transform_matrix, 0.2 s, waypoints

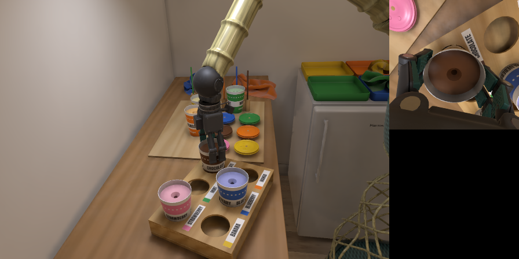R 710 102 920, 0 0 -100, -47 88 0, 84. Camera 555 854 1438, 23 -84 -49, -97 -22 -8
matrix: -0.882 -0.472 -0.003 0.710 -0.472 0.882 0.002 0.102 0.002 0.003 -1.000 0.920; gripper: 0.084

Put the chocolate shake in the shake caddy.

matrix: -0.882 -0.472 -0.003 0.710 -0.472 0.882 0.002 0.102 0.002 0.003 -1.000 0.917; gripper: 0.079
